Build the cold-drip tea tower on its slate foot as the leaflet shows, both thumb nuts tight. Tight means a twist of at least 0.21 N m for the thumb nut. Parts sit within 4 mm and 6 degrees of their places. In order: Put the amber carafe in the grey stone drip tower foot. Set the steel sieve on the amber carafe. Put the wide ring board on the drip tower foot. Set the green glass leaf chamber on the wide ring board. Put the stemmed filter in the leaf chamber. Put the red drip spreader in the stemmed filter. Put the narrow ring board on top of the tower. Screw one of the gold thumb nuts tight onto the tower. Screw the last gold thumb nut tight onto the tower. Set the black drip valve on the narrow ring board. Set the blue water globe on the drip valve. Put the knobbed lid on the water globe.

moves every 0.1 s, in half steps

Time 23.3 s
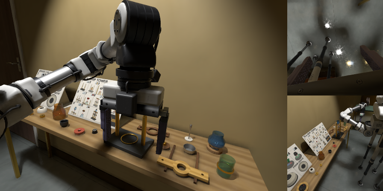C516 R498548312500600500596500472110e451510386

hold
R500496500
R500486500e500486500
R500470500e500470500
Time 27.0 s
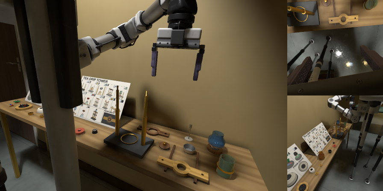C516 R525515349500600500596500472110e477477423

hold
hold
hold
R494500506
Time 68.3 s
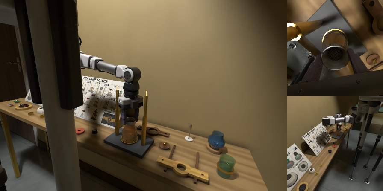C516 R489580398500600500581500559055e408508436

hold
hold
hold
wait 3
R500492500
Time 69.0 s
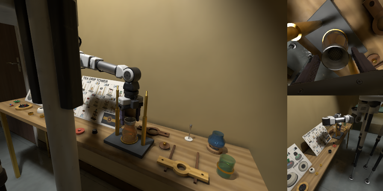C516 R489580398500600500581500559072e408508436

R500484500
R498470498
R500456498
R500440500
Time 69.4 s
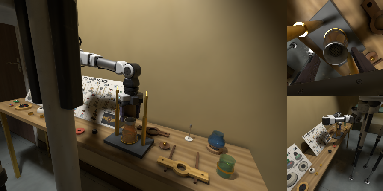C516 R489574398500600500581500559072e408505436

R500428502
R500416502
R502408500
R506404504
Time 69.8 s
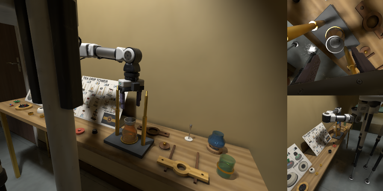C516 R489557398500600500581500558072e406496434

R512410514500500500506
R533432531
R553458549500498500511
R567480563500496500500
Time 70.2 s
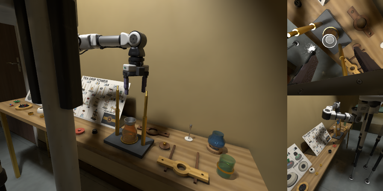C516 R496542404500600500581500559083e410489434

R571494567500496500506
R571500567500496500500
R571506567502496500506
R569520565502496500500
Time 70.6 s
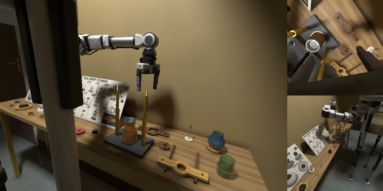C516 R510542418500600500579500561095e422489437

R563536559502496500500
R547560543e538538511
R531580527500496498504
R516594514
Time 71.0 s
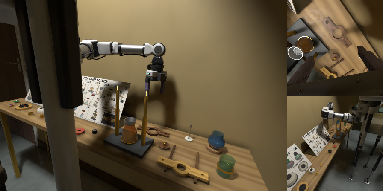C516 R520553427499600500578501563099e430496439

R508596506
R504596502502498500500
R502594502502496500503
R502588502
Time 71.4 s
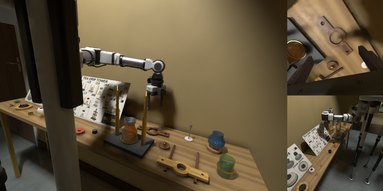C516 R521573428499600500576500565102e432505440

R502580502
R502570502
R502560502500498500500
R502548500
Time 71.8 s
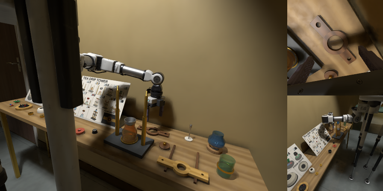C516 R522586429500600500576500565102e434513440

R502536500500498498505
R500526500
R500516500500500500500
R500508500
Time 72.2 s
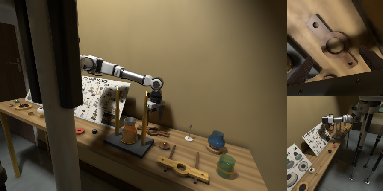C516 R522594429500600500575500566107e434516440

R500502500500500500497
hold
hold
hold
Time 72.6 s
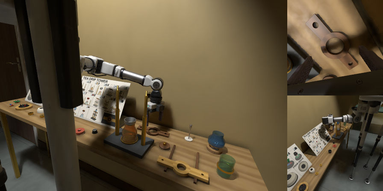C516 R522594429500600500575500566104e434516440

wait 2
R500504500
R500510500
R500520498
R500526498500500500503
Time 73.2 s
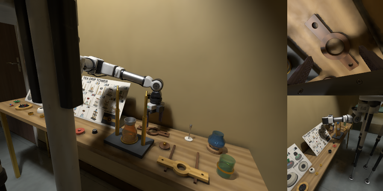C516 R522596429500600500575500566104e434517440

R500534498
R500538500
R500538500
R500534500500500500495e502524498
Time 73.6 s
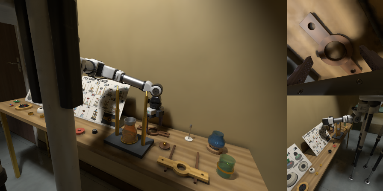C516 R522603428500600500575500566107e435521440

R500528500
R500522500
R500514500500500500505
R500510500
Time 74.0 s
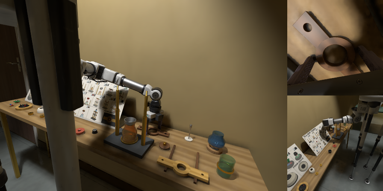C516 R522608428500600500575500566102e436524439

R500506500
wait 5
R500500500500500500468
hold
hold
hold
hold
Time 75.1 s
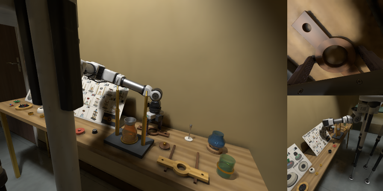C516 R522609428500600500575500566102e436524439

hold
hold
hold
hold
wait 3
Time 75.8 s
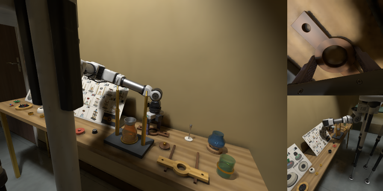C516 R522609428500600500575500566083e436524439

R500494502
R502486502
R502472500
R500460498
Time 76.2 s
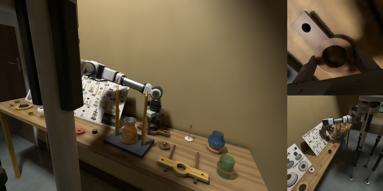C516 R522605428500600500575500566083e435523439

R500446500
R500436500
R500424500
R498418500
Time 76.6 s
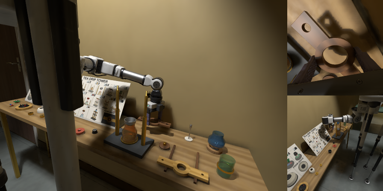C516 R522591428500600500575500566083e434516440

R498414500
R498414498
R498414498e494462500
R498414498500502500500
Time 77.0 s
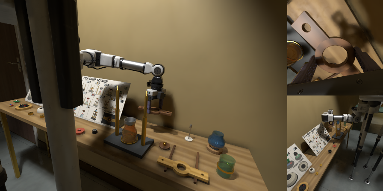C516 R521573428500600500575500566083e432507440

R498414498
R496416496500504500500
R494412498
R492414496500502500500
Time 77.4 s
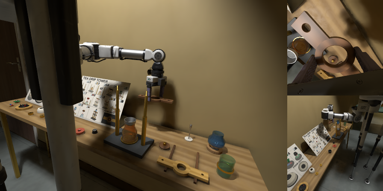C516 R520555428500600500577500564083e431498440

R494414496500502500500
R494414494
R494412494500504502500
R490416490
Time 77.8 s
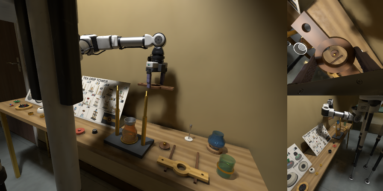C516 R519537426500600500578500563083e430489438

R478422480500504500500
R465434469
R453452457500502500500
R445470447
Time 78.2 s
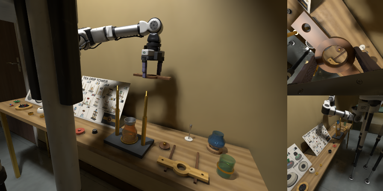C516 R511525419500600501579499561083e425482436

R437488443498502502500
R435498441498504502500
R437500441e452508487
R441500443500502500500
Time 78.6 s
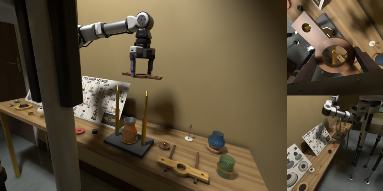C516 R498524407500600501580500560083e415481433

R445506449
R453512455498502500500
R467528469
R482538484
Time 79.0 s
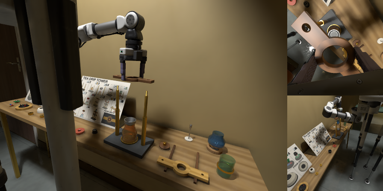C516 R490528399500600500581500559083e407483431

R492538494
R498532498
R500522498
R500514500
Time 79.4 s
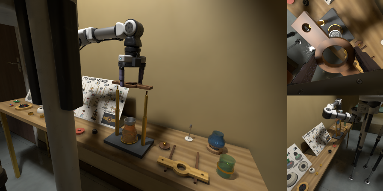C516 R489534398500600500581500559083e406486432

hold
R500502500
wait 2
R500502500
R500506500
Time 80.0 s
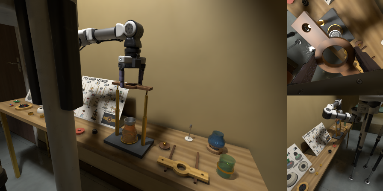C516 R489535398500600500581500559083e406486432

R500510500
R502510502
R502510502
R500510500
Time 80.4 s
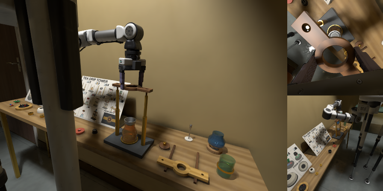C516 R490537399500600500581500559083e406487433

R498510498
R500510500
R500510500
hold
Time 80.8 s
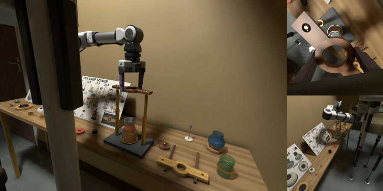C516 R490539398500600500581500559083e406488433

R500502500
R500502500
R500504500
R500504500
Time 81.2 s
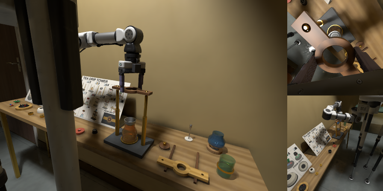C516 R490540398500600500581500559083e406489433

hold
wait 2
R500502500
R500504500
R498506500
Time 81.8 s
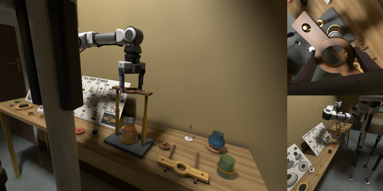C516 R490540398500600500581500559083e406489433

R498506500
R498506500
R500504500
R500504500
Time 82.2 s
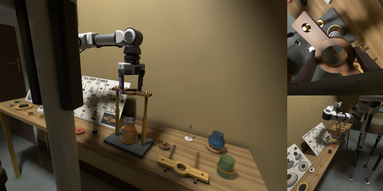C516 R489542398500600500581500559083e406490433

R500504500
R500506500
R500506500
R500508500
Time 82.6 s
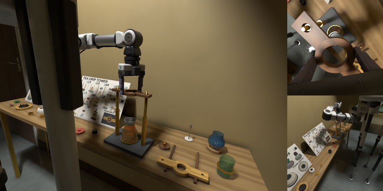C516 R489543398500600500581500559083e406490433

R500510500
R500512500
R500512500
R500510500
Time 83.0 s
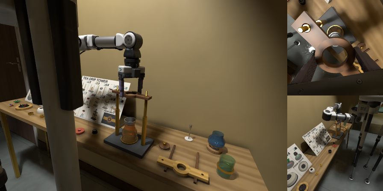C516 R489545398500600500581500559083e406491433

R500510500
R500512500
R500512500
R502512500
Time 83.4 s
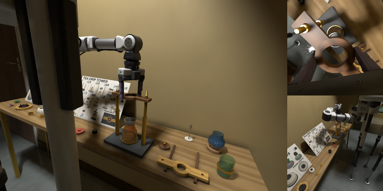C516 R489547398500600500581500559083e406492434

R500512498
R500512498
R500512500
R500512500
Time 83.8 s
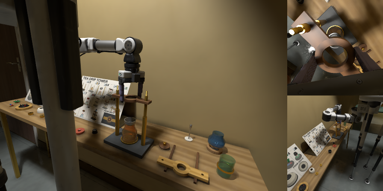C516 R489550398500600500581500559083e406493434

R500510500
R500510500
R500512500
R500512500
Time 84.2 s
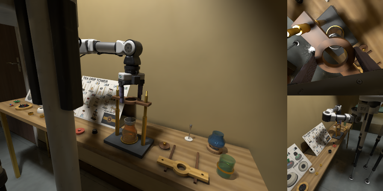C516 R489552398500600500581500559083e406494434

R500512500
R500512500
R500512500
R500510500
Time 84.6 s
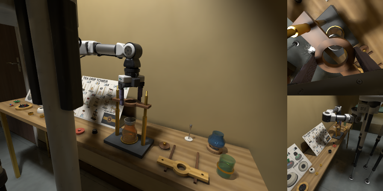C516 R489555398500600500581500559083e406495434

R500510502
R500512502
R500512502
R500512500
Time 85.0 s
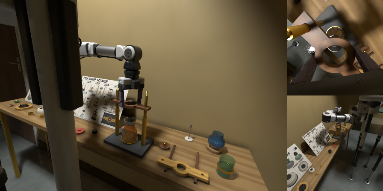C516 R490557399500600500581500559083e406497434

R498512500
R500512500
R500510500
R500510500
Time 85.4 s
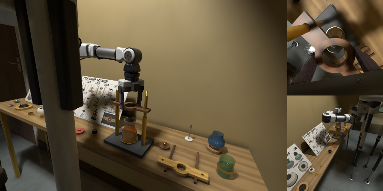C516 R489560399500600500581500559083e407498435

R500512500
R500512498
R500512498
R500512500
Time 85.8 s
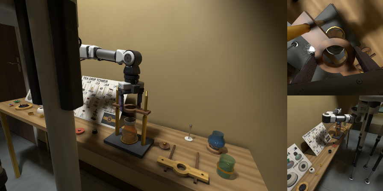C516 R489562398500600500581500559083e407499435

R500512500
R500512500
R500512500
R500510500
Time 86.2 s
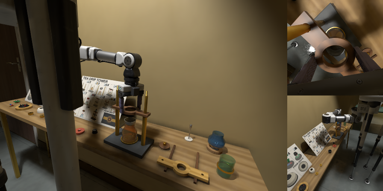C516 R489565398500600500581500559083e407500435

R500508500
R500506500
R500504500
R500502500
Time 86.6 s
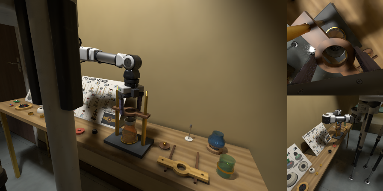C516 R489566398500600500581500559083e407501435

R500502500
R500504500
hold
R500500500
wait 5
R500500500500500500514
R500500500500500500513
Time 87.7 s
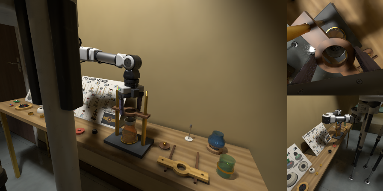C516 R489567398500600500581500559083e407501435

hold
hold
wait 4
R500492500
R500482500
